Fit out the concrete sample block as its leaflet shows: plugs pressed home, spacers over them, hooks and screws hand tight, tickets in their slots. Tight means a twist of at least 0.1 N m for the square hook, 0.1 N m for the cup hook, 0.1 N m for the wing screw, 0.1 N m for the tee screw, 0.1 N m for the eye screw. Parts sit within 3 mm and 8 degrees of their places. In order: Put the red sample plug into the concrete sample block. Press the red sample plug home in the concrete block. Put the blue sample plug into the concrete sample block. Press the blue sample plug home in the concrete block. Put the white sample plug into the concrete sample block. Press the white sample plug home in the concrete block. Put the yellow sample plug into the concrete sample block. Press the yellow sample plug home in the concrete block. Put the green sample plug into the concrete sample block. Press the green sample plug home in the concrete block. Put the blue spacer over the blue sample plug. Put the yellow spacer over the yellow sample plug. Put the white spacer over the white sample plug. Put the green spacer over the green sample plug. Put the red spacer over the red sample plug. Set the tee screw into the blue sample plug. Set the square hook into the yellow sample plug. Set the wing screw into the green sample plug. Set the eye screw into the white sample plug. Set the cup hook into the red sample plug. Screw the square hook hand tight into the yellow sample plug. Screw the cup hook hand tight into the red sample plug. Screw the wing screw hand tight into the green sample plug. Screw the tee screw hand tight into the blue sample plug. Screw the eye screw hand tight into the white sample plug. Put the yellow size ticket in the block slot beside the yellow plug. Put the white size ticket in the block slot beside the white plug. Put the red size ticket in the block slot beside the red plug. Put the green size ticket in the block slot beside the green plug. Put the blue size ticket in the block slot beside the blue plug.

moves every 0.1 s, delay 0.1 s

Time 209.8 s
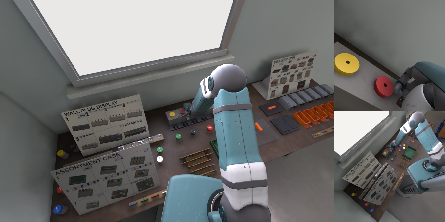C555 R530705389500600501492499600030t516516607i516578607m506544574e539571326

R502499501
R499493503
R495488505500499500500
R490489508500498500500
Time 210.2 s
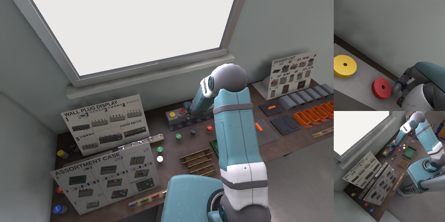C555 R529702390500600500491500600029t516516607i516577607m506544574e539570325

R488493510500498500500
R492497507
hold
hold
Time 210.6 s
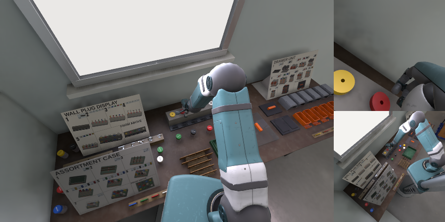C555 R526701393500600500489500599029t516516607i516577607m506544574e537569325

hold
R500491500
R501483499
R501481499
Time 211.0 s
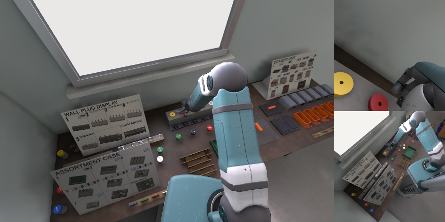C555 R526697392500600500489500599029t516516607i516577607m506544574e537567323

R500485500
R500491501
hold
hold
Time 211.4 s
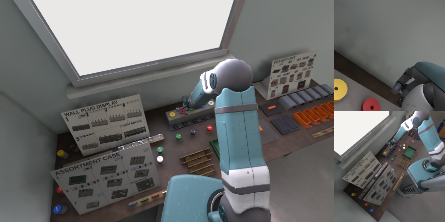C555 R526693393500600500489500599029t516516607i516577607m506544574e538564321

hold
Rt501500501i500501502
Rt502496508i499507510
Rt503487515i499517516
Rt498478515i500522513
Rt499478508
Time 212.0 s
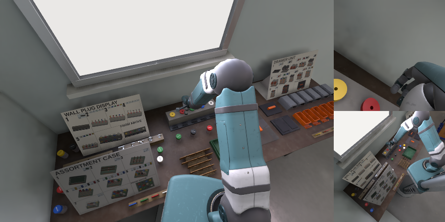C555 R526693393500600500489500599046t518507619i515592622m506544574e538564321

Rt498486501i500508500
Rt499494498i500504499
hold
Rt499499500
